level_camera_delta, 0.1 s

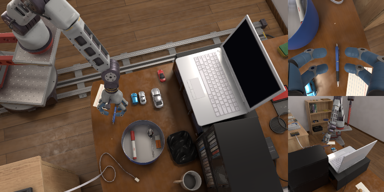R -141 1175 363, -4 91 -42, -99 1 11, 33, tips 18 -24 130, 18 24 131, -18 24 131, -18 -24 131. Base. Camera 1254, 0 93 36, 100 0 0

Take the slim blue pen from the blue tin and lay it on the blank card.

R499521501501500500491t500504500i500495500m500495500r500505500 B500500500
